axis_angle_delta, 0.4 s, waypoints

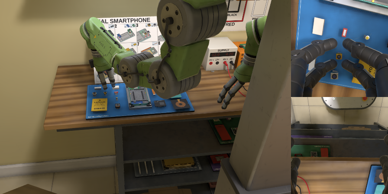R 237 -80 139, 0 0 -100, 0 100 0, 126, tips 18 -74 147, 18 74 147, -18 74 147, -18 -74 147. L 546 367 61, 3 -17 -98, -99 -15 0, 7, tips 18 11 147, 18 -11 146, -18 -11 146, -18 11 146. Camera -478 405 691, 81 -16 -56, -18 -98 2

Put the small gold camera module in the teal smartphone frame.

right position: 0.0 0.0 0.0
left position: 0.0 0.0 -2.2; rotation: -0.04 0.13 -0.99 0.5; gripper: 0.7; thumb: 0.0 -0.1 0.0; index: 0.0 0.0 0.0; middle: 0.0 0.0 0.0; ring: 0.0 0.0 0.0
